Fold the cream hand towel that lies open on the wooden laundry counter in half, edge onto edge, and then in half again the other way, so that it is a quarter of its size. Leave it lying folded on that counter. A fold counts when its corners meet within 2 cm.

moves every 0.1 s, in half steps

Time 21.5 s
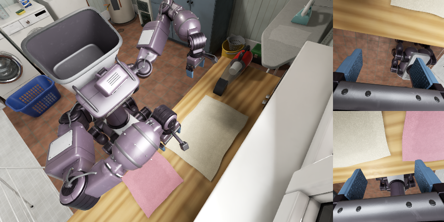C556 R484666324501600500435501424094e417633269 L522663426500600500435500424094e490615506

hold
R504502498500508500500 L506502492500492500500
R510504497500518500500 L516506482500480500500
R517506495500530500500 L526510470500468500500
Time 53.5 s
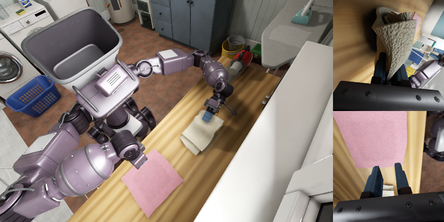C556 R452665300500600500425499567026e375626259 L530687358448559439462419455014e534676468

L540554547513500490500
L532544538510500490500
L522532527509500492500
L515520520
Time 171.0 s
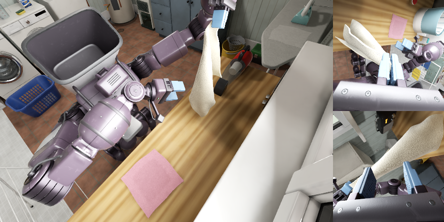C556 R498621354586540532454588511055e404613272 L533579387479581445439445443003e529618454

R502510501508506503500 L509494495496504486500
R502514504512508504500 L512490491493506479500
R502518507516510505500 L514488488491506475500
R504520508518512506500 L517486488489508471500
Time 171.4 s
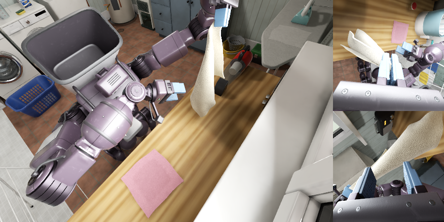C556 R499624354586540531452585522055e406614272 L535577385488581442430452447003e529617452

R504522508519512508497e512504504 L518486486489508469500
R503522505521514509500e512508501 L520486485489508466500
R503522505521514509500e516514500 L520484485489508466500
R505524507521514506500e517514501 L520484485489508466500
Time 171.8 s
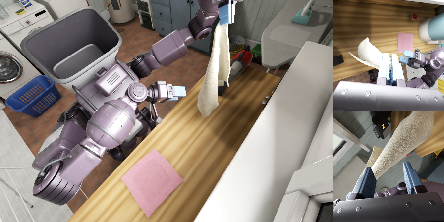C556 R499628356586541529450578537055e409616272 L538574382502577436418465455003e529616452

R506526505521514506500e517516501 L521486483489508466500
R504522508519512508500 L517482488489508466500
R501520508519512508500 L513482490492508468500
R504524508519514508500 L516492490502504468500
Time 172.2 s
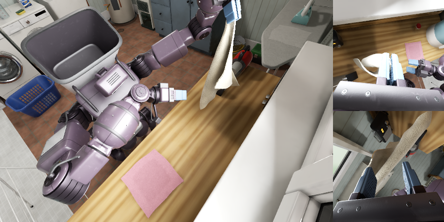C556 R500633358587542526451567555052e413620273 L543570379518568429408486463003e529616452

R506526505521514509497 L518502486512500469500
R505522507522514507500 L514502488518500468500
R502520507521514506500 L511500493518498468500
R501522508519512508500 L512500494518498468500
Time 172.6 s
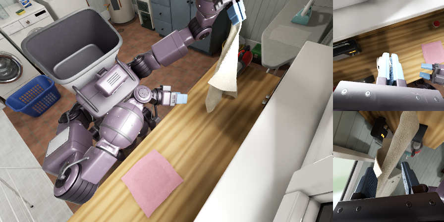C556 R501638359587543524454554570049e418625273 L546570377535569437408512463003e528614450

R504526508519512508500 L515502491518498468500
R505526507519514508500 L516502490518498468500e495490496
R505522507519514508497 L512500491518498468500e494490501
R503520510521514506500 L511498493518498468500
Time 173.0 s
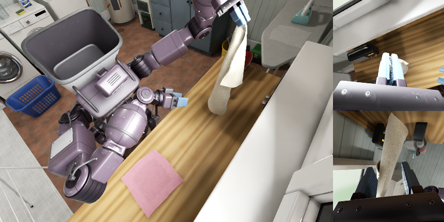C556 R502643360587545522458542581049e422629274 L549571375550568446413535464003e527612448

R502522507521514506496e515516504 L512498491518498468500
R503526505521512509500 L513502490518498468500
R505524507521512509500 L515500491518498468500
R504522508519514508500 L513496493518498468500
